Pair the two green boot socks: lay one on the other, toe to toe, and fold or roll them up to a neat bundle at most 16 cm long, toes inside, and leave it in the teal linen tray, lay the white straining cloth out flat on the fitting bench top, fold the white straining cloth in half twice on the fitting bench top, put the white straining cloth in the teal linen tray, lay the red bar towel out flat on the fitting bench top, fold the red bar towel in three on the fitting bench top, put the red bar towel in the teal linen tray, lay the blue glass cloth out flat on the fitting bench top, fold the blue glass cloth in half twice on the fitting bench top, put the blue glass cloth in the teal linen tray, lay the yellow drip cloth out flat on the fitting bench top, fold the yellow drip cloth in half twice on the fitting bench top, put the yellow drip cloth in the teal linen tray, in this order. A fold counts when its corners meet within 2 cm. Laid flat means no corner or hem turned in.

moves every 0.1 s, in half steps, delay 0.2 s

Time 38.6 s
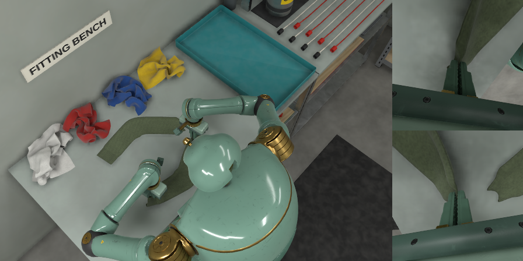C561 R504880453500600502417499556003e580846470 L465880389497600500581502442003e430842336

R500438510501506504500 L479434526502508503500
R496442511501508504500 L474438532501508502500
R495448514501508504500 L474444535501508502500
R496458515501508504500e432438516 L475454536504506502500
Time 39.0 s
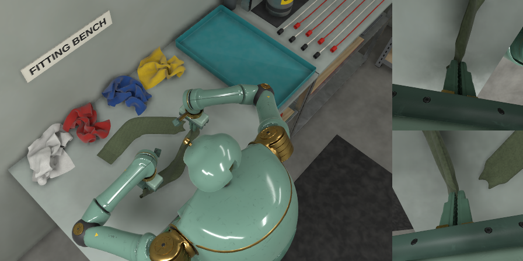C561 R504866455498600504420496560003e578836476 L461865392494600502578505438003e425828341

R497470512501508504500 L476464538505506504500
R494482512502510506500 L473476538506510505500
R492492513505512506500 L469486538508512507500e491514462
R489498516505512506500 L466490538508512507500
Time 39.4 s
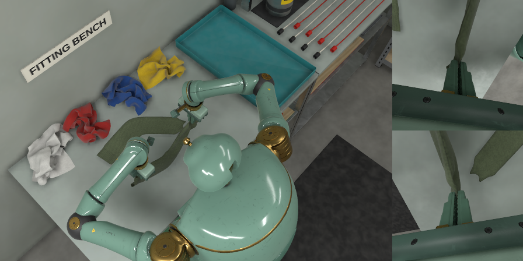C561 R502855457496600506424493564003e577825480 L454855399493600504575508434003e424820344

R485498516506512508500 L463490538508512507500
R482498516506512508500 L461492542509512506500
R479496516508514507500 L458492547510514507500
R479498516509514508500 L455492549510514507500
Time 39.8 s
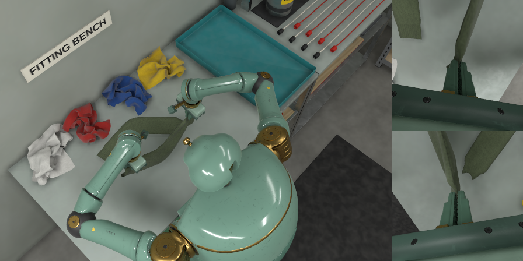C561 R499853460492599511430487570003e576824480 L445853407489599509568514428003e424819345

R479500518507512510500 L454494552509512508500
R478502521506512508500 L453496553509512508500
R478502521508512507500 L453496553510512507500
R477500522508512507500 L454498552510512507500e523556508
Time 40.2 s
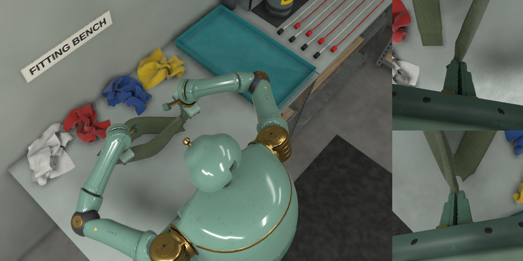C561 R494852463489598518438479576003e573823480 L435851417486598516560522423003e426823347

R478500524506514508500 L458496554509514508500
R479502528507514510500 L464498555509514508500
R480502530509512508500e422504483 L469500556510512507500
R481504532508510507500 L471500554510508507500
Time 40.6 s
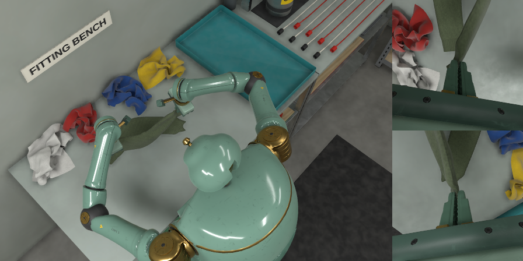C561 R488851467486596525446472580003e569823480 L423850428483596524551529419003e432829354

R481504534508508507500 L471500554509506508500
R478506541508504507500 L473500553510504507500
R476508551508500507500 L474502552510502507500
R474510555508500507500 L473504553509500506500
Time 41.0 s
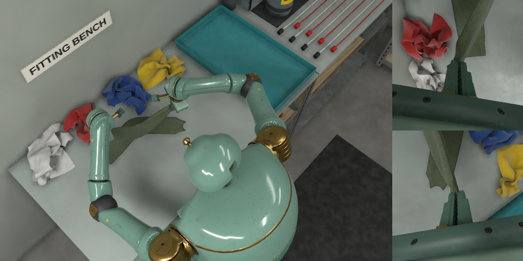C561 R483851474484594532454465581003e565825479 L415850440481593530544536418003e437831362

R474512555509500506500 L474506555509500506500
R474512562510500507500e423516471 L475510556512500506500
R472510566509500508500 L477510555512500506500
R474512562508500507500 L481508552509500506500
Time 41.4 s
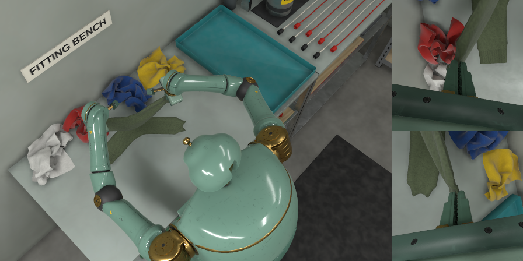C561 R476852485481591537456458579003e562829477 L408851452478591536542542419003e441827368

R474512555508500504500 L486508548508500504500
R480510543506500505500 L490506537506500505500
R488506531 L494504519
R496504518502500503500 L501502504504498502500
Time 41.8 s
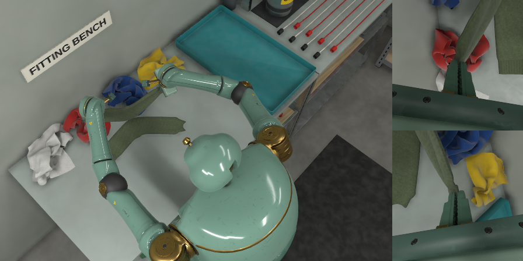C561 R469854498478588542457452577003e558831474 L403853464476588542540548422003e447818376

L508500497
L508502491501500502500
L510500490
hold
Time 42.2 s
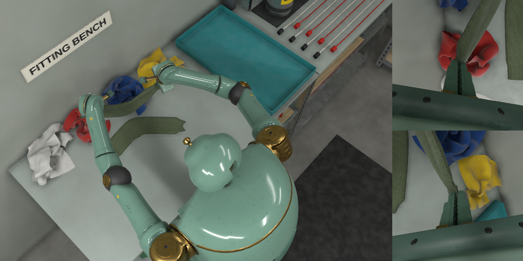C561 R467854502477587544458450576003e556831474 L401854468474586544540551424003e450814379

hold
hold
hold
hold
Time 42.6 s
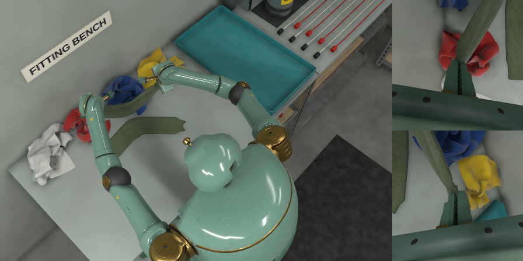C561 R467854502477587544458450576003e556831474 L401854468474586544540551424003e449815379

R506502501 L507500490
hold
R504502499
L510502490
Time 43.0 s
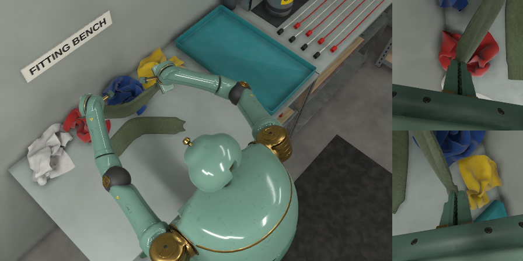C561 R467854502477587544458450576003e556831474 L401854468474586544540551424003e449815379

hold
hold
hold
hold
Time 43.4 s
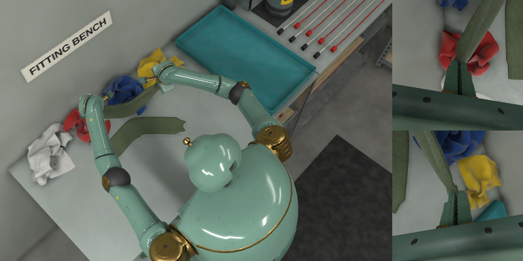C561 R467854502477587544458450576003e556831474 L400854467474586544540551424003e449815378

R504512502 L510506493
R504522505 L510514493
R502532503501500502500 L508524491
R501538502 L509530488
R502538499 L510532487
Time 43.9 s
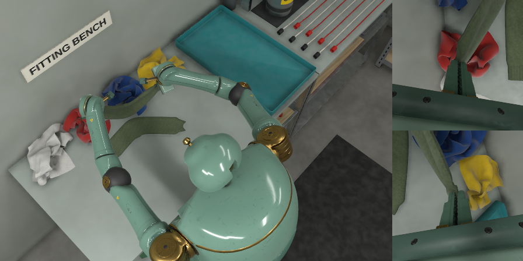C561 R467856503477587544458450576003e556832474 L401856468474586544540551424003e449815379

R504534499 L510530487500502500500
R510530490 L513526480
R517524480 L517522472
R522522473 L521520464
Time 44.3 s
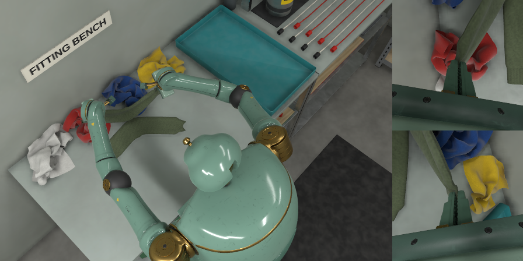C561 R467864502477586545458449575003e557835473 L401863467474586544539551423003e449819378

R527522472498500501500 L524518462
R526524471 L524520462
R523524470 L522522466
R520526473 L522522469
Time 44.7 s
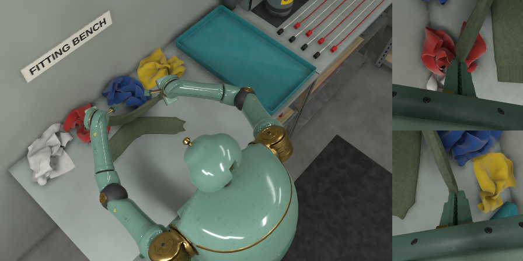C561 R471868496476586545458449575003e562838472 L404866460474586545539552424003e445830370

R518526474 L523522470
R518526474 L523522470
R517526472 L524522472500500500500
R518530474 L521524472
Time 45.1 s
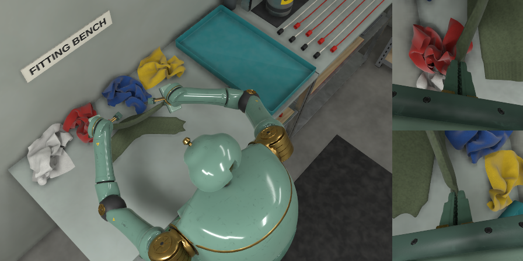C561 R474872490476586545458449575003e565842471 L407871454474586544539551424003e443838363

R518530477 L520526473
R519532478 L518528474
R518532477 L518528477
R518532477 L518528477
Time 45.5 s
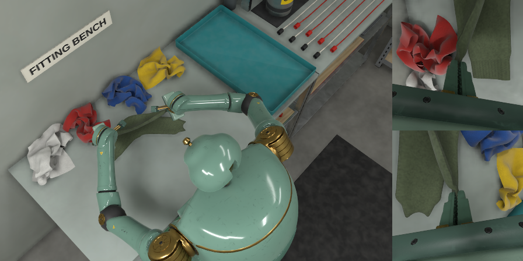C561 R477878484476586545458449575003e568845470 L411876448474585545539552424003e442845356

R518532477 L518528477
R518532477 L518530477
R516532478 L517530480
R516532481500500500500 L517530480
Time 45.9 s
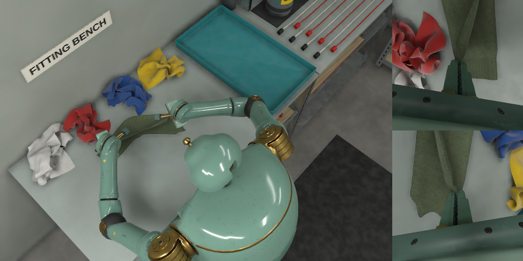C561 R480884478476586545458449575003e571848468 L413882443474585545539552424003e442850351

R515528484 L517528480
R513522488 L516520485
R512516493 L513514490
R509510498 L508508494
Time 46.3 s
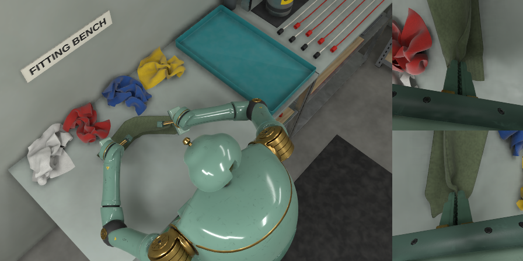C561 R482889474476586545457449575003e573850467 L416888439474585545539552424003e443854346

hold
hold
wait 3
R504506505 L507502502
hold
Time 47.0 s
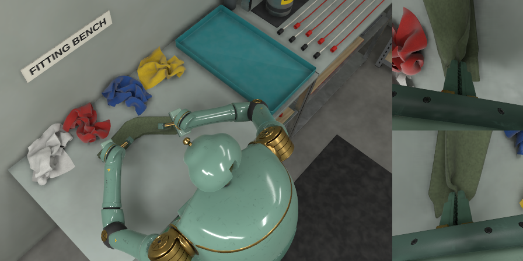C561 R483890473476586545457450575003e574851466 L417889438474586545539552424003e443855344

hold
R505504504
hold
R505504504500500500514 L506502498498500501514
R506504501500500500507 L506500495498500501507
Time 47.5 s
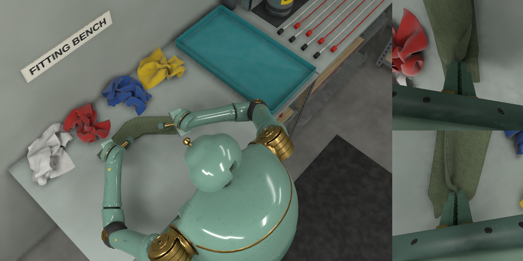C561 R483890473476586545457449575003e574851466 L417889438474586545539552424003e444855345

R506502498498502501503 L507500492499500498503
R508500494 L507500490
R510498493500502500511 L509500488500500500510
R510500493 L510500490
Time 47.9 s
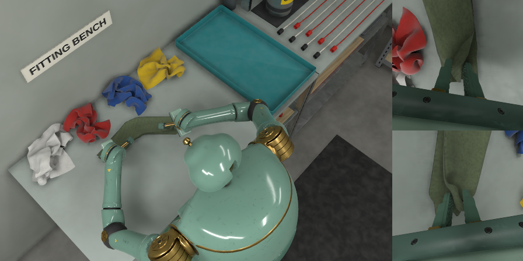C561 R483890473476586544458450575020e574851466 L417889437474586544540551424020e443855344

R508502494 L510502493497500500500
L509502496
hold
hold
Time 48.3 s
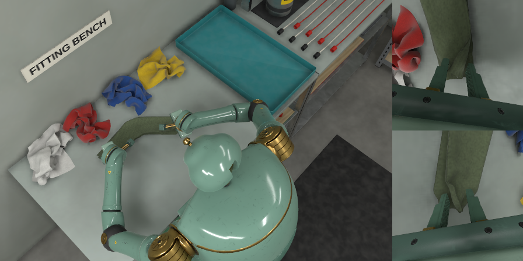C561 R484889471477586545458450575029e575851466 L418889435474586544540551424030e443856342

hold
R506504501498500501505 L506500498500502500504
R510500490497500500500 L511496492497502500500
R516494481494500499500 L517492482493500498500
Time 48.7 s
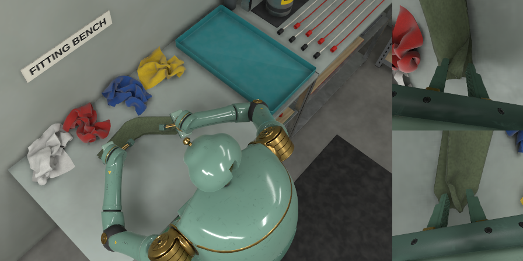C561 R484889471477586545458450576029e575851466 L418888435474586544540551424030e443856342

R518486477490500497500 L522482476491500494500
R517480480485500494503 L521474474487498492503
R512472489480500490500 L514466479482494489500
R510466497478500487500 L511458484478490484500
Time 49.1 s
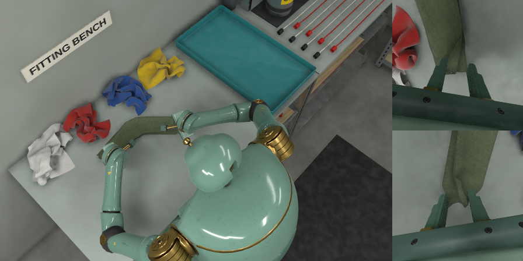C561 R487886466478589540457454578037e575851466 L421885431476588540541547422038e442855341

R512460503475502486500 L510452487475488484500
R516456508473500488505 L509446488474486482505
R514452515473500488500 L507440490474486482500
R511446522475500486500 L507436490475486484500
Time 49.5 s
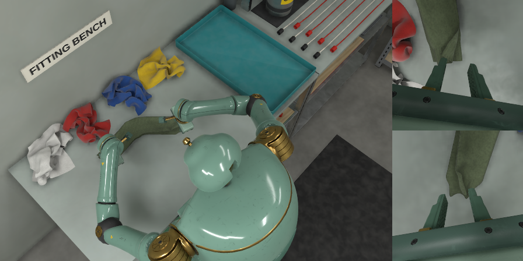C561 R489877465487596525453472584042e572846469 L422877427483595525551530419043e439849347

R510446530476502488500 L503438490478488484500
R511450534477502490500 L500440490482488486500e468430507
R508462531483500490500 L501450492484490489500
R506472525488500494505 L501462494490494493505e480456497
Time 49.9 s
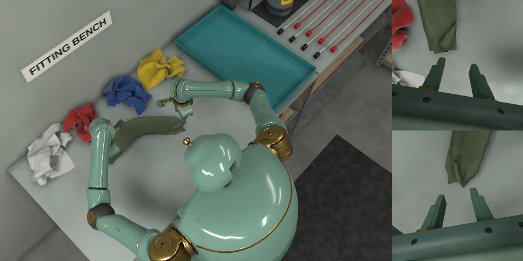C561 R491865470496600508452491587042e570835476 L421864425493600507561510421042e435835355

R505486514493500498500 L502480499495496496500
L504492499499498498500
L506496501
hold
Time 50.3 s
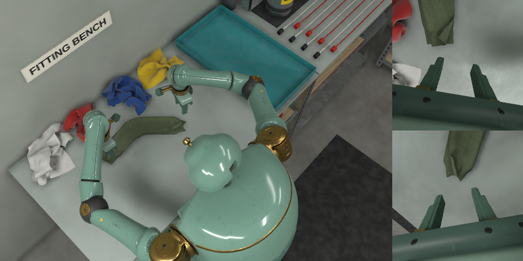C561 R491859474500600501451499587047e569827478 L421858424498600500564502424047e431823357

hold
L504498499500500500503
R503506500498500501503
L504498499500500500496
R503504500498500501494
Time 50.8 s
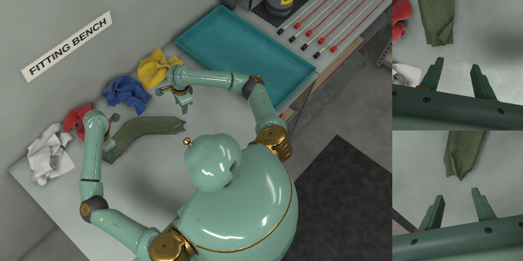C561 R491859474500600501451499587047e569827478 L421858424498600500564502423049e431823357

hold
hold
hold
hold
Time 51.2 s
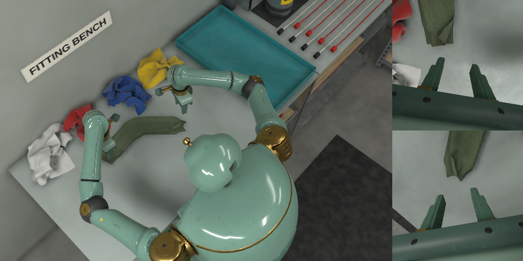C561 R491859474500600501451499587044e568827478 L421858424498600500564501423045e431823357

R504506499
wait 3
R504504502500496500500
R504506502500488500505
R503506500498482501500
R503508500500476503500
R501510502500472503500e443498491
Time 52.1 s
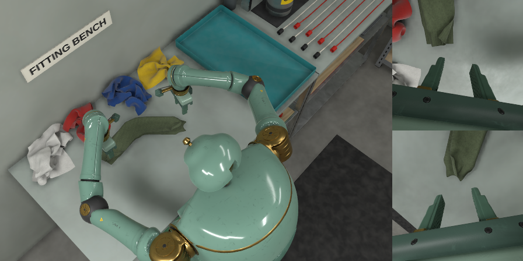C561 R491859474500600501448499585049e568828478 L421858424498600500564501423045e431823357

R500514500500468503500e444494492
R501518502500468503500
R503520500501468504504
R503522500501468504500
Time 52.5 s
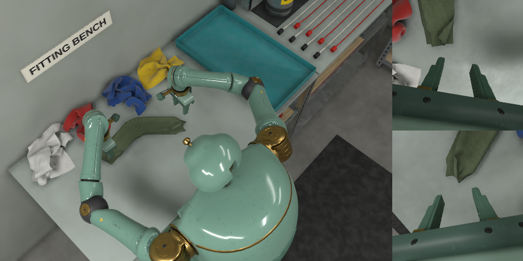C561 R491860474499600501432498573049e568829478 L421858424498600500564501423045e431823357

R502524499500468503500
R500528500501468502500
R500530500501468502500
R501532502500468503500
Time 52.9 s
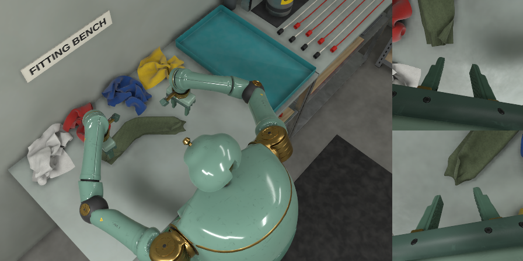C561 R491864474496600502416496554053e569834476 L421858424498600500564501423045e431823357

R501534502501468504505
R500534500501468504500
R499534498500468503500
R500536497500468503500
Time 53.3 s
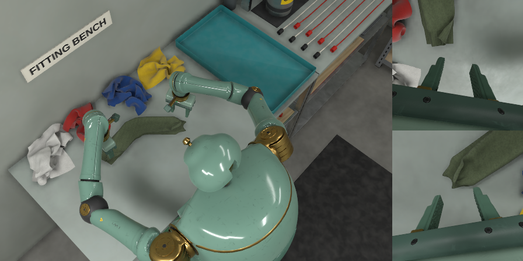C561 R490870474495600502405494532058e569840473 L421858424498600500564501423045e431823357

R502540499502468503500
R501542502502470503500
R501544502501472502500
R500548500500484503500
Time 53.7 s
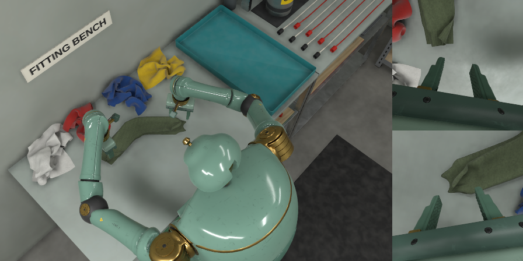C561 R489876474493600501401492508058e568847469 L421858424498600500564501423045e431823357

R500552500500494503500
R500548500
R500536497e444512475
R503520500500502500500
